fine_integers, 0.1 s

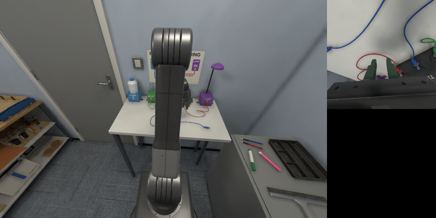R 565 -144 971, 28 -23 -93, 65 76 1, 24. Base. Head 1 41. Camera -84 1 1505, 76 2 -65, 2 -100 0
56502,-14404,97100,9681,26107,-1748,2427,0,0,0,200,7073

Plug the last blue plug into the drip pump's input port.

52894,-17037,97368,13353,24601,-2443,2426,15,0,1,200,7073
